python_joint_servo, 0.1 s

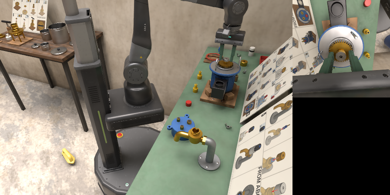R joints 11 16 88 0 76 -63, 450 -139 966, 0 0 -100, -80 60 0, 35. Torso joints 320. Base. Camera -49 -948 1459, 12 78 -61, 98 -20 -6
arm.servo_j([0.184, 0.281, 1.540, -0.001, 1.318, -1.105])
arm.gripper.move(0.035)
torso.move(0.320)
base.move(0.000, 0.000, 0.000)

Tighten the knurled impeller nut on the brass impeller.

arm.servo_j([0.185, 0.283, 1.539, 0.000, 1.318, -1.621])
